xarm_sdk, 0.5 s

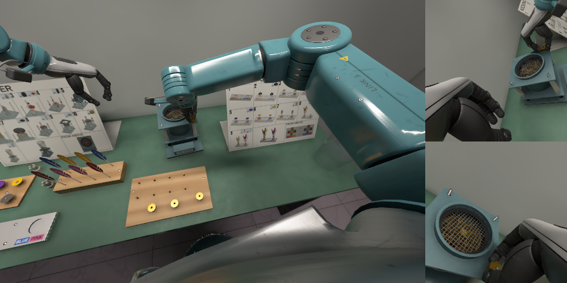R 570 -75 153, 0 1 -100, 90 -43 0, 14, tips 14 31 124, 17 58 124, 4 63 125. L 635 190 252, 0 0 -100, -59 80 0, 19, tips 15 -30 125, 21 -64 126, 4 -64 125. Base. Head -19 53. Camera 156 -23 533, 57 -20 -80, -33 -95 0
right.set_servo_cartesian([569.7, -74.6, 153.1, -180.0, -0.4, 64.8])
right.set_gripper_position(126)
right.move_thumb(13.9, 31.4, 123.6)
right.move_index(16.9, 58.4, 124.2)
right.move_middle(3.6, 62.9, 125.1)
left.set_servo_cartesian([635.0, 190.1, 252.1, 180.0, 0.0, -143.6])
left.set_gripper_position(172)
left.move_thumb(15.0, -29.8, 124.5)
left.move_index(21.2, -64.3, 125.8)
left.move_middle(3.7, -64.1, 125.1)
base.move(0.0, 0.0, 0.0)
head.move(-19.0, 52.8)

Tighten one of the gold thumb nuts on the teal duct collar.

right.set_servo_cartesian([568.5, -78.5, 153.1, -180.2, 0.0, 56.0])
right.set_gripper_position(0)
right.move_thumb(19.9, 64.2, 108.6)
right.move_index(19.5, 38.9, 115.5)
right.move_middle(4.7, 48.4, 118.4)
left.set_servo_cartesian([634.1, 189.2, 252.7, 180.1, 0.0, -143.6])
left.set_gripper_position(173)
left.move_thumb(15.0, -29.9, 124.5)
left.move_index(21.2, -64.7, 125.8)
base.move(-0.1, -0.2, 0.0)
head.move(-18.8, 52.8)
